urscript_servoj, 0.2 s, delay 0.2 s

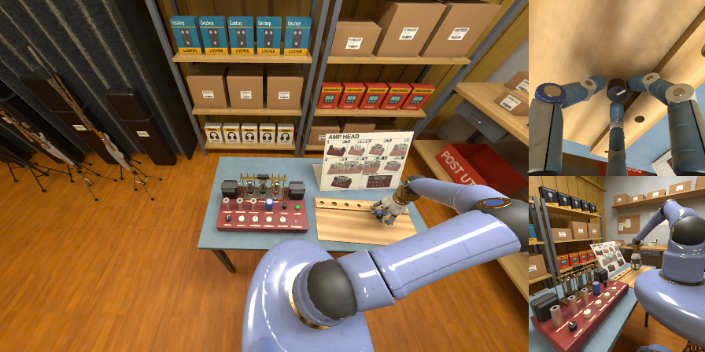R joints 78 60 39 92 -50 47 -12, 377 -396 26, 0 -1 -100, 100 -9 0, 32, tips 0 -24 147, 21 12 146, -21 12 147. Torso joints 598. Base. Head 0 52. Camera 15 151 795, 61 0 -79, 0 -100 0
servoj([1.3619, 1.0439, 0.6870, 1.6112, -0.8663, 0.8121, -0.2081])
rq_move(198)
set_thumb([0.000, -0.024, 0.147])
set_index([0.021, 0.012, 0.146])
set_middle([-0.021, 0.012, 0.147])
set_torso([0.598])
set_base([0.000, 0.000, 0.0000])
set_head([0.0011, 0.9092])

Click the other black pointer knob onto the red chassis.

servoj([1.3655, 1.0500, 0.6917, 1.6028, -0.8590, 0.8206, -0.2189])
rq_move(217)
set_thumb([0.000, -0.019, 0.147])
set_index([0.017, 0.010, 0.146])
set_middle([-0.016, 0.010, 0.147])
